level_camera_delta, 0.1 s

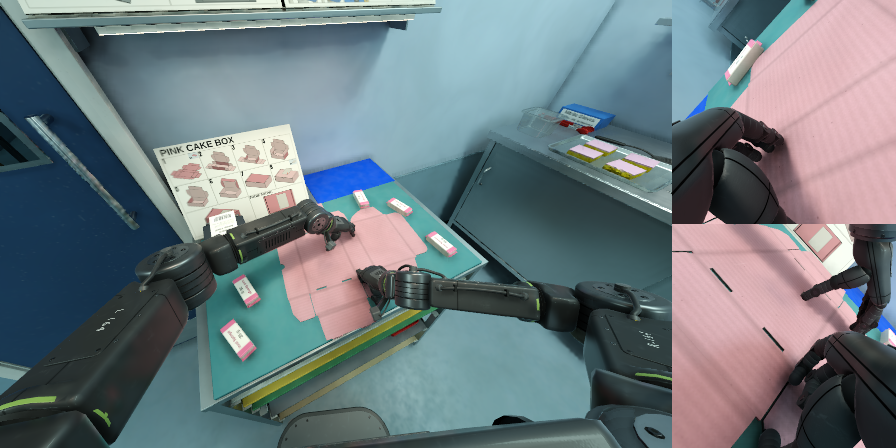R 87 579 299, -3 100 5, -50 -5 86, 26, tips 14 12 91, 13 66 91, 5 36 62, -8 34 55, -18 33 50. L 16 566 467, -3 100 9, -80 3 -60, 81, tips 13 11 103, 18 -89 104, 5 -92 105, -11 -90 102, -24 -88 86. Base. Head -5 46. Camera 1450, 0 72 69, 100 0 0

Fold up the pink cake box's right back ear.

R498501504501500500485t498503499i499500501m500500500r500500500l500500500 L500514494495500503500t503499500i500500500m500503500 B500500500 E499500
